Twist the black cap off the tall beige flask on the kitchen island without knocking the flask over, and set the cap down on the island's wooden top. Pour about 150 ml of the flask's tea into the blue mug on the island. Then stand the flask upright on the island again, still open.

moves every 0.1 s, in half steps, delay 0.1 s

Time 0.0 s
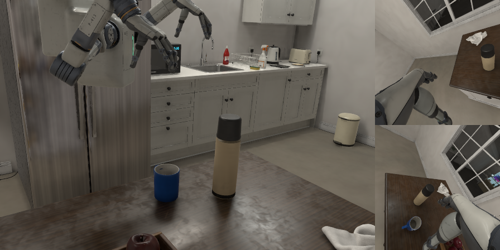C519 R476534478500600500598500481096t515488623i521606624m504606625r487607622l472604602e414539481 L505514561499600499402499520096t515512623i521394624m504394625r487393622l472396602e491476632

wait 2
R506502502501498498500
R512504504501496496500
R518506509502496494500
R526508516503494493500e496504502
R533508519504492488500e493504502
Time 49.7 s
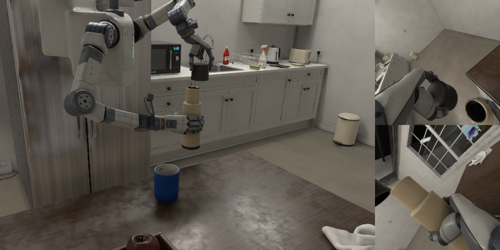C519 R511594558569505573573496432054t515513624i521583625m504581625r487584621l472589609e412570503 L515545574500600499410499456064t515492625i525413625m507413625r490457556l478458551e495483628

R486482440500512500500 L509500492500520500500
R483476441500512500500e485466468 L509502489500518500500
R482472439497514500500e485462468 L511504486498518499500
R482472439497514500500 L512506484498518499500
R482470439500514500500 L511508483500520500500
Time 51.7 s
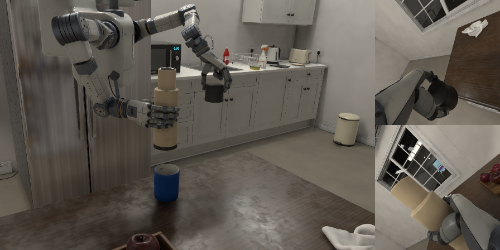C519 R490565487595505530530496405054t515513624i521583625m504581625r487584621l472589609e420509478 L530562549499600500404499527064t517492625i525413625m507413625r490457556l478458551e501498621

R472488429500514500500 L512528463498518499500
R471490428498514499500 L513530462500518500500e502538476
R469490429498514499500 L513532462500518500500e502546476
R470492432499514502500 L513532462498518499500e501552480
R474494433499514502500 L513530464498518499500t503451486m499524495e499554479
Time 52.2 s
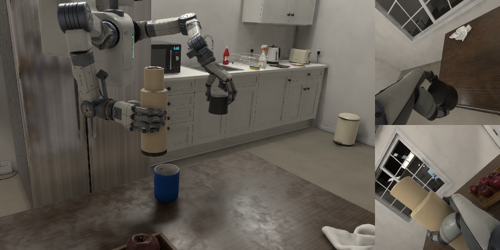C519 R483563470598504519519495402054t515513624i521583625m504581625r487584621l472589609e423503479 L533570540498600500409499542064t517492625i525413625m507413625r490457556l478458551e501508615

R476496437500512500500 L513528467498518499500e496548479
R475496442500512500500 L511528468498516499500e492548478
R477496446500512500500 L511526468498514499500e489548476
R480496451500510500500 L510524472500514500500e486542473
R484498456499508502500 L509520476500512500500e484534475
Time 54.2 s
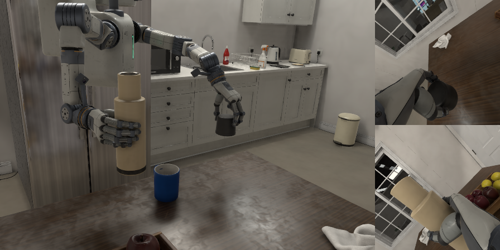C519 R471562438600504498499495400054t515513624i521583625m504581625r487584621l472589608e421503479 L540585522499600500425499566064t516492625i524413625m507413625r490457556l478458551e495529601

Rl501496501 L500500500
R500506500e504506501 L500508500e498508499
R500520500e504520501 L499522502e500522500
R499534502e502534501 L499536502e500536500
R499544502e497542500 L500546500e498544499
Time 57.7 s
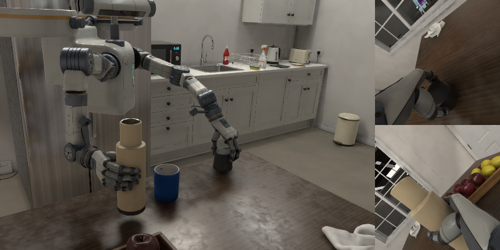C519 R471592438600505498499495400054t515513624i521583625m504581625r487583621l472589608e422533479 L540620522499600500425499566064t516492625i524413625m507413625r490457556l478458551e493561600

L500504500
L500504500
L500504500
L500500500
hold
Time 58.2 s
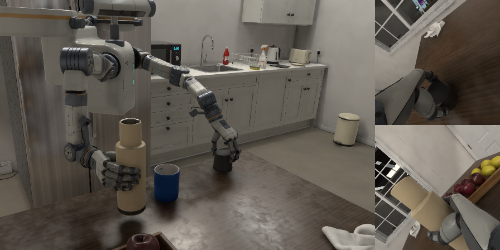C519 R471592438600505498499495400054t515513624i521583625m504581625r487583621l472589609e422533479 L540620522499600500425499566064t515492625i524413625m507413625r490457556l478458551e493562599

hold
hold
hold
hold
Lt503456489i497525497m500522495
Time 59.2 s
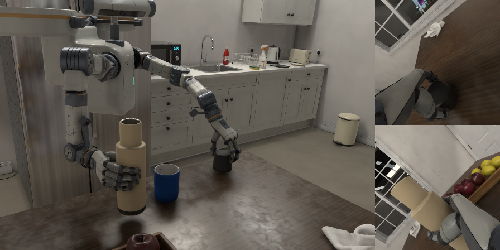C519 R471592438600505498499495400054t515513624i521583625m504581625r487583621l472589609e421533479 L539620522499600500425499566069t515495624i524411625m507411625r490457556l478458551e493562599

Lt500522497i500484499m500483500r500502506l501502505
Lt500515498m500487500r500501504l500502504
Rl501498500 Lt500505499r500503504l501502504
Lm500499500r500502504l501502503
Lt500498501l501501503
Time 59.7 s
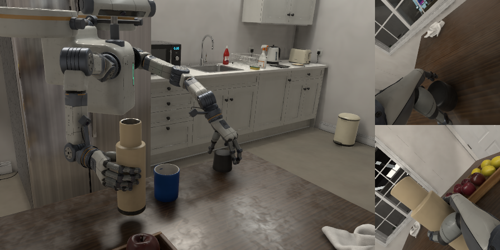C519 R471592438600505498499495400054t515513624i521583625m504581625r487583621l472589608e422533479 L539621522499600500425499566096t515515622i524394624m507393625r490459561l478460555e493562600

Rl501496501
Lr500500502l500500501
Lr500499502l500500501
hold
Ll500499501
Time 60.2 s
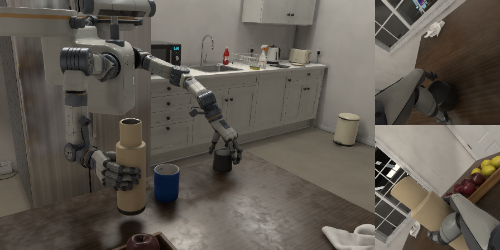C519 R471592438600505498499495400054t515513624i521583625m504581625r487583621l472588608e422533479 L539621522499600500425499566096t515513623i524394624m507393625r490460566l479462559e493562600

L502496501
L502492501
L502484501
L499476502
L499470502
L500464503
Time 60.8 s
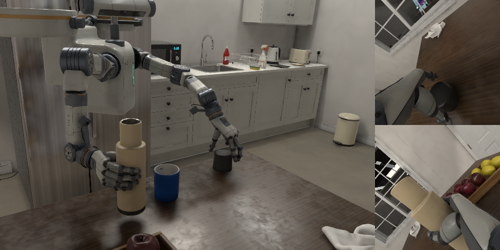C519 R471592438600505498499495400054t515513624i521583625m504581625r487583621l472588608e421533479 L540617522499600500425499566096t515513623i524394624m507393625r490460566l478461560e494560600

Rl500497501 L499462502
L496460502
L492458501500506500500
L490458502500512500500
L489454504500516500500
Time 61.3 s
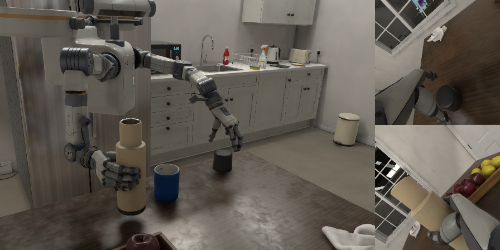C519 R471592438600505498499495400054t515513624i521583625m504581625r487583621l472588609e421533479 L539607522499600500426499567096t515513623i524394624m507393625r490460566l478461560e496555603

L486452504500518500500
L483452505502518501500
L482452503502516501500
L481450505500516500500
L479448504500516500500e505466517
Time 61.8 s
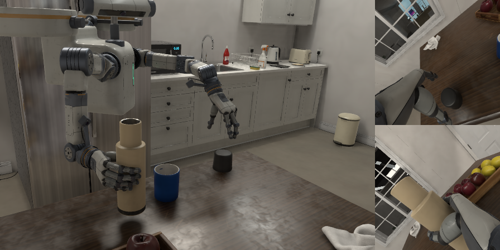C519 R471592438600505498499495400054t515513624i521583625m504581625r487583621l472588609e421533479 L535594523499600501437499578096t515513623i524394624m507393625r490460566l478461560e499549607

L478448505500516500500e504464514
L476450504500516500500
L478452505499516502500
L479458507500514503500e500466510
L485468503502510501500
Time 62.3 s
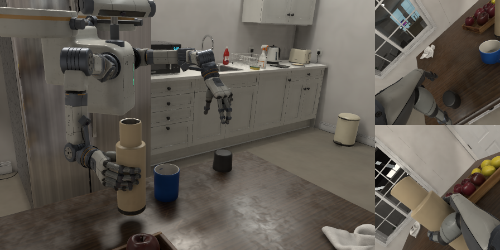C519 R471592438600505498499495400054t515513624i521583625m504581625r487583621l472588609e422533479 L529581524499600500450499587096t515513623i524394624m507393625r490460566l478461560e500541611

L489478501500508500500
L493488502
hold
hold
hold
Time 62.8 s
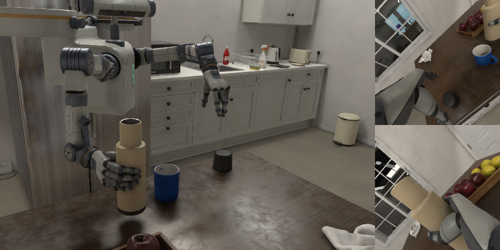C519 R471592438600505498499495400054t515513624i521583625m504581625r487583621l472588609e422533479 L526575524499600501455499590096t515513623i524394624m507393625r490460566l478461560e500537612

hold
Rl500498500
hold
hold
Rr501492499l500496501
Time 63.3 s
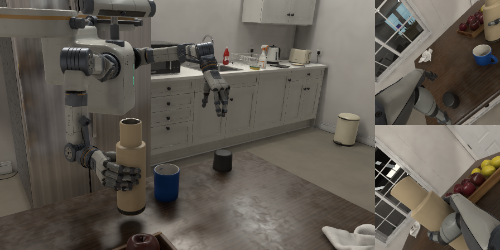C519 R471592438600505498499495400054t515513624i521583625m504581625r487583621l472588608e422533479 L527575524499600500455499589096t515513623i524394624m507393625r490460566l478461560e500537612

hold
hold
hold
hold
hold
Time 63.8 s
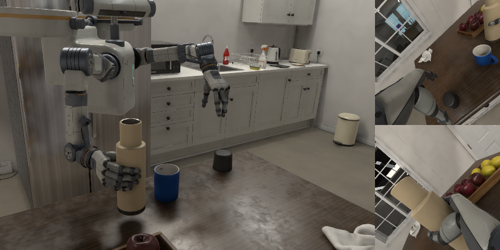C519 R471592438600505498499495400054t515513624i521583625m504581625r488583621l472588608e422533479 L526575524499600500455499589096t515513623i524394624m507393625r490460566l478461560e500537612

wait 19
R499496502499500502500
R500496503496500505500
R502496504492500507500
R502496504489500507500
R502494504488500508500
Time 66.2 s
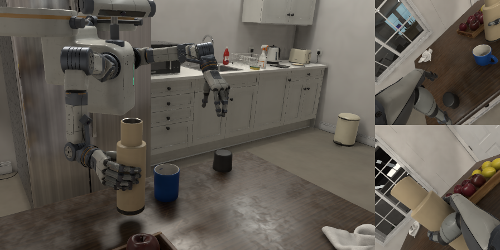C519 R471592439600508498499493400054t515513624i521583625m504581625r488583621l472588608e422533479 L526575524499600500455499589096t515513623i524394624m507393625r490460566l478461560e500537612

R503494505486500512500
R505496507484500513500
R505498507483500512500
R505498509482500513500
R505498509480500515500
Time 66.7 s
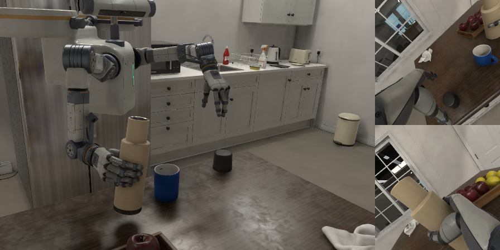C519 R473592440599516496500479402054t515513624i521583625m504581625r488583621l472588608e423531479 L526575524499600500455499589096t515513623i524394624m507393625r490460566l478461560e500537612

R505500509482500513500
R505502507482500513500
R503502505480500515500
R502502507480500515500
R504504508482500513500
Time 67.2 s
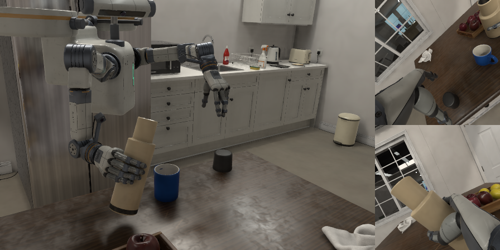C519 R474594442596527493503464407054t516513624i521583625m504581625r488583621l472588608e424531479 L526575524499600500455499589096t515513623i524394624m507393625r490460566l478461560e500537612

R504506508482500513500e508506499
R503508505480500515500e513502500
R503508505482500516500
R502508504482500516500
R500510503482498513500
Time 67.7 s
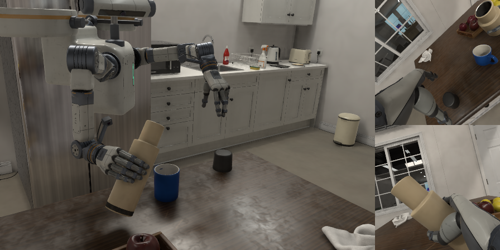C519 R475597444591538486509448415054t516513624i521583625m504581625r488583621l472587609e426532479 L526575524499600500455499589096t515513623i524394624m507393625r490460566l478461560e500537612

R500510503482498513500
R500512503482500513500
R500512500482500513500
R495512496484500513500
R495508496486500512500
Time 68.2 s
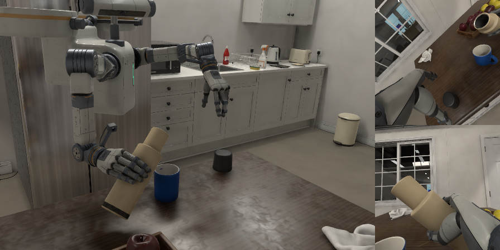C519 R476602444587546480516436425054t517513624i521583625m504581625r488583621l472587609e425534478 L527575524499600500455499589096t515513623i524394624m507393625r490460566l478461560e500537612

R497506498488500508500t501546487m500489498l501498500
R497504498492500507500
R497502498493500505500
Rt501546486l501497501
R499498502
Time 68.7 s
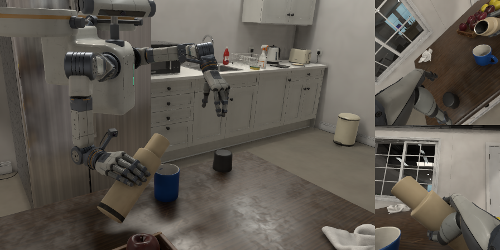C519 R475604443583549475521431431055t517512624i521583625m504581625r488583621l472587608e424536478 L526575524499600500455499589096t515513623i524394624m507393625r490460566l478461560e500537612

hold
Rt500546486l501498500
hold
R499498502498500503500
hold
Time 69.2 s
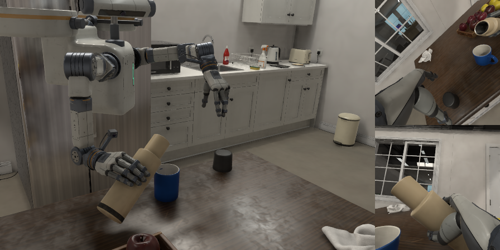C519 R475605443583549475521430431054t516512624i521583625m504581625r488583621l473587608e424536478 L526575524499600500455499589096t515513623i524394624m507393625r490460566l478461560e500537612

R498500499496500505500
R498502499493500505500
R498504499492500507500
R498504499492500507500
R497504498489500507500
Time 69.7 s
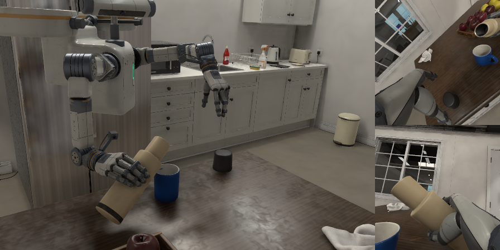C519 R475606442582551473523428434054t516512624i521583625m504581625r488583621l473587608e424537478 L526575524499600500455499589096t515513623i524394624m507393625r490460566l478461560e500537612

R497504498489500507500
R497506498491500508500
R497506498491500508500
R496506499489500507500
R497506500489500507500l500497501
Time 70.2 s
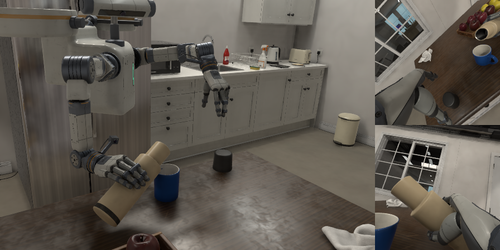C519 R474608441579553469527425440054t516512624i521583625m504581625r488583621l473587608e422539478 L526575524499600500455499589096t515513623i524394624m507393625r490460566l478461560e500537612

R498506499491500508500
R498504499490500510500
R497502498490500510500
R497496498489500507500
R498492499489500507500
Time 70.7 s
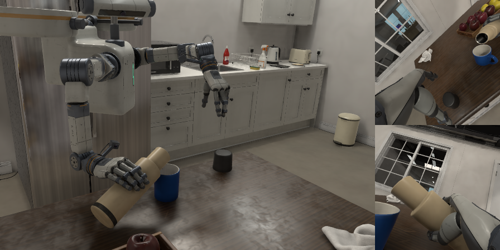C519 R473611440575555464532422447054t516512624i520583625m504581625r488583621l472587609e421540477 L526575524499600500455499589096t515513623i524394624m507393625r490460566l478461560e500537612

R499490502491500508500
R500488500491498508500
R500488500491498505500
R498490499491500505500
R499490502493500505500
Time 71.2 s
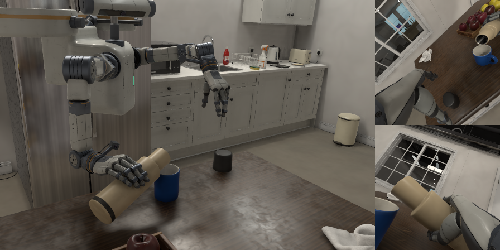C519 R473609440573556460537419454054t516512624i521583625m504581625r488583621l472587609e423539478 L527575524499600500455499589096t515513623i524394624m507393625r490460566l478461560e500537612

R500492500496500505500t499546486l500498500
R500494500498500503500
hold
Rl500497501
hold
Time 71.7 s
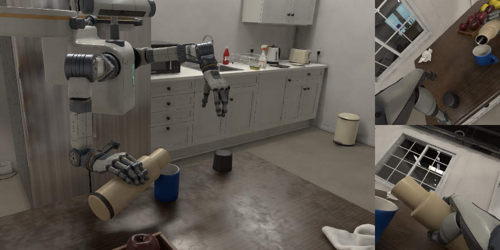C519 R473608440571557459539419456054t515512624i521583625m504581625r488583621l472587608e424537478 L526575524499600500455499589096t515513623i524394624m507393625r490460566l478461560e500537612

hold
hold
hold
hold
hold
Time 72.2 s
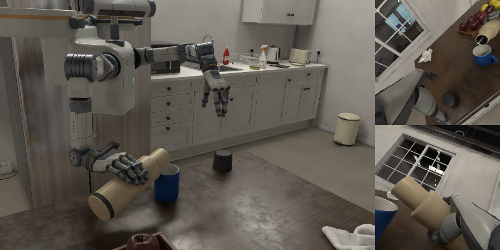C519 R473608440571556459539419456054t515512624i521583625m504581625r488583621l472587609e424537478 L526575524499600500455499589096t515513623i524394624m507393625r490460566l478461560e500537612

hold
hold
hold
hold
R499496502498500503500
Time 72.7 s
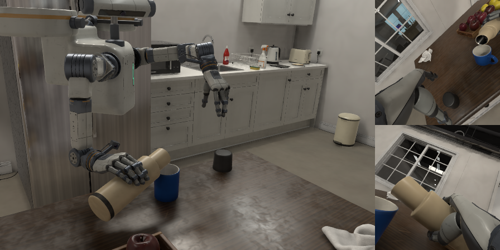C519 R473608440571557459539419456054t515512624i521583625m504581625r488583621l472587609e424537478 L526575524499600500455499589096t515513623i524394624m507393625r490460566l478461560e500537612

hold
R499494502495500503500
R499492502495500503500
R500492500495500503500
R500492500495500503500
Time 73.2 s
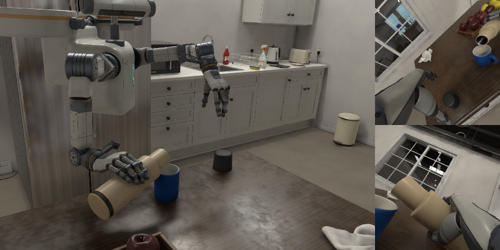C519 R473608440570557457540419458054t515512624i521583625m504581625r488583621l472587609e425537478 L526575524499600500455499589096t515513623i524394624m507393625r490460566l478461560e500537612

R499492502495500503500
hold
R502494501498500503500
R502492501496500505500
R499492502
